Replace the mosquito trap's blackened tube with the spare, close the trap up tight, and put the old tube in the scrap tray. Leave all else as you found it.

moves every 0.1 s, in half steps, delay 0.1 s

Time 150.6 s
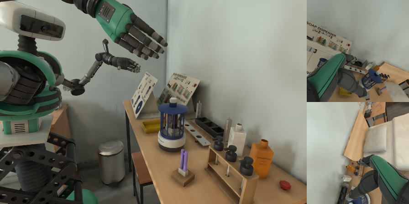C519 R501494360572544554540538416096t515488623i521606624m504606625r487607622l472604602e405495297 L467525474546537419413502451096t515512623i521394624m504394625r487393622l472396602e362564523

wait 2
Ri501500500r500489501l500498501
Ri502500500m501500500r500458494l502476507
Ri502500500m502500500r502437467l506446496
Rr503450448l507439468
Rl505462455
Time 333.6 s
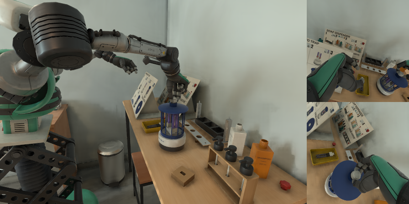C519 R524553417500600500553500585021t516530623i523567625m506565623r489543556l478542551e460496331 L470531477552564443426500433017t515475624i516431625m507457574r490460566l478461560e359522535

R501510498500506500500
R503510497500512500500
R503512497498518501500
R502512499498524501500
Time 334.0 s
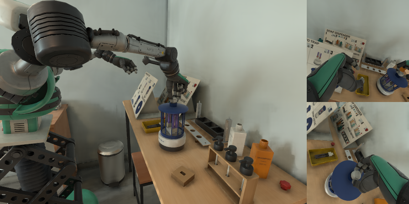C519 R524553417500600500556499583021t515530623i523567625m506565623r489543556l478542551e459496331 L470531477552564443426500433017t515475624i516431625m507457574r490460566l478461560e359522535

R501512498498526501500
R503512497499526502500
R503512497499522502500
R503512497498514501500
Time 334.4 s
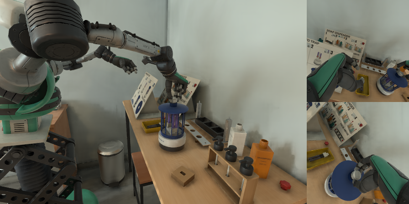C519 R523553417500600500569500572021t514530623i523567625m506565623r489543556l478542551e458492332 L470531477552564443426500433017t515475624i516431625m507457574r490460566l478461560e359522535

hold
hold
hold
R502510499499518502500
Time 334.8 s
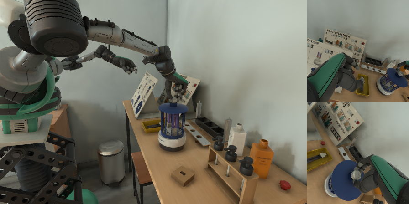C519 R523554417500600500573500568021t513530623i524567625m506565623r489543556l478542551e457490333 L470531477552564443426500433017t515475624i516431625m507457574r490460566l478461560e359522535

R502510499499540502500
R502510499500552500500
R502510499500554500500t509522492
R502510499498540501500
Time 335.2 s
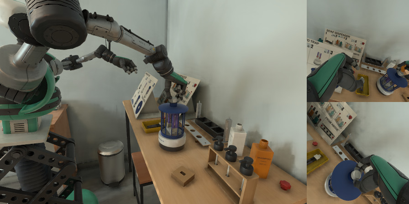C519 R523554417500600500588500547020t511531623i524567624m506564623r489543556l478542551e455483338 L470531477552564443426500433017t515475624i516431625m507457574r490460566l478461560e359522535

R504510499498520501500
Rt511522492i498487496
hold
hold
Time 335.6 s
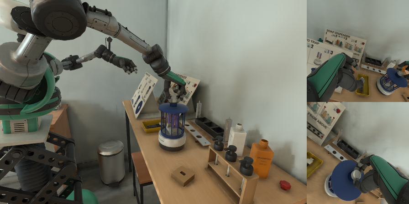C519 R523554417500600500593500536019t512531623i524567624m506564623r489543556l478542551e455481340 L470531477552564443426500433017t515475624i516431625m507457574r490460566l478461560e359522535

hold
Rt512522492
R502510499500504500500
R502512499
R502512499500506500500
R504512501498510501500
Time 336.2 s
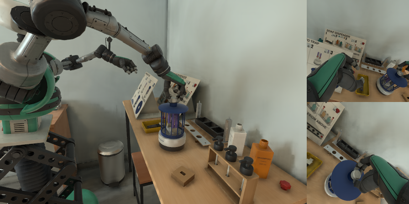C519 R523554417500600500594500535019t512531623i524567624m506563623r489543556l478542551e455481341 L470531477552564443426500433017t515475624i516431625m507457574r490460566l478461560e359522535

R504510501498514501500t513523492m500494498
R504512499499516502500
R504512499501516502500
R504512499500516500500
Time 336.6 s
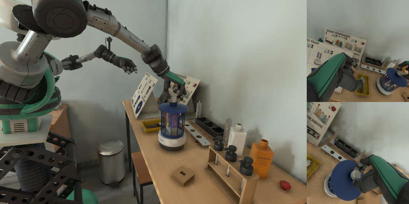C519 R523554417500600500596500527019t513531623i525567624m506563623r489543556l478542551e455480343 L470531477552564443426500433017t515475624i516431625m507457574r490460566l478461560e359522535

R502510499498512501500
R502510499498508501500
Ri496485496
hold
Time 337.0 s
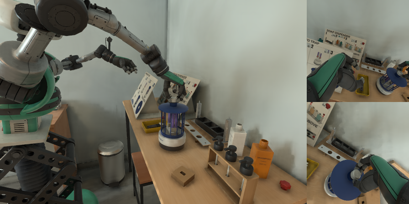C519 R523554417500600500598500521019t514531623i525567624m506563623r489543556l478542551e454479345 L470531477552564443426500433017t515475624i516431625m507457574r490460566l478461560e359522535

R502502499500500500500
hold
hold
hold
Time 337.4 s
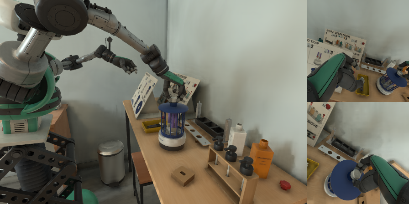C519 R523554417500600500598500522020t515531623i523568625m506563623r489543556l478542551e454479344 L470531477552564443426500433017t515475624i516431625m507457574r490460566l478461560e359522535

hold
R502500499500500500500
hold
hold
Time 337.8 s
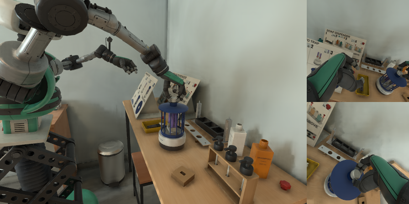C519 R523554417500600500597500522020t515531623i523568625m506563623r489543556l478542551e454479344 L470531477552564443426500433017t515475624i516431625m507457574r490460566l478461560e359522535

hold
R500500500500500500500
hold
hold
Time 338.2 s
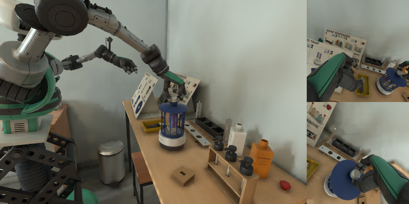C519 R523554417500600500597500523019t516531623i523568625m506563623r489543556l478542551e454479344 L470531477552564443426500433017t515475624i516431625m507457574r490460566l478461560e359522535

hold
hold
R501506498500504500500t505511497i499491498m500498500
R503512497498508501500t500499500i500499500m500499500e509510502
Ri500501500m500501500e512514499
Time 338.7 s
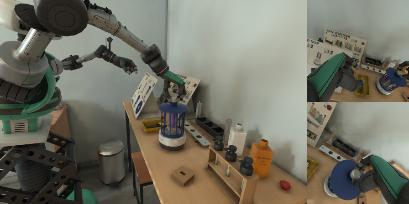C519 R523554417500600501597499523020t516531623i523568625m506563623r489543556l478542551e454479344 L470531477552564443426500433017t515475624i516431625m507457574r490460566l478461560e359522535

Rt500499500i499502500m500502500
R502492499t500499500i500502500m500503500e507514486
R499474498t501500500i500501500m500501500e507520480
R499450498t501493500i500506500m500507501r500499502l500499501e506522474
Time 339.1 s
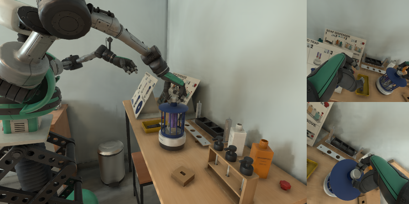C519 R524554417500600500598500520025t515528623i523571626m506565623r489543556l478542551e456483341 L471532477552564443426500433017t515475624i516431625m507457574r490460566l478461560e359522535

R498432499t500485500i500511500m500513501r500498504l500499503e499510482
R498412499t499481501i500516500m500519502r501497505l501498506
R496396499501500502500t499481501i500517500m501520501r500499506l501499504
R494388500t500485501i500514500m501517501r500500504
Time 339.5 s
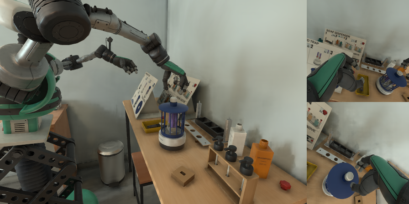C519 R524539417500600500598500520056t515512624i523585626m506581625r490540560l478540555e455482339 L471531477552564443426500433017t515475624i516431625m507457574r490460566l478461560e359522535

R493386498i500507500m500510500r500501503l501499503
R491384496r500500502e489484507
R484390494r500500502e493490504
R461420483l500500502e485492483
